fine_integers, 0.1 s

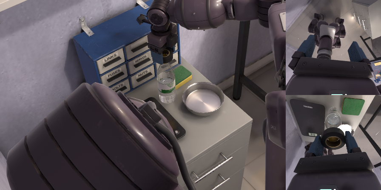R 491 -675 831, 0 1 -100, -42 -91 -1, 61. L 388 -29 1053, 0 0 -100, 0 -100 0, 94. Camera 265 300 1759, 21 -63 -75, -97 -20 -10
49055,-67457,83071,-30620,6765,22,6061,38752,-2871,105252,31415,9,4,9400

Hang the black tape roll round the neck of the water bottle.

49112,-67383,82471,-30619,6775,11,4982,38753,-2872,105251,31415,7,4,9400
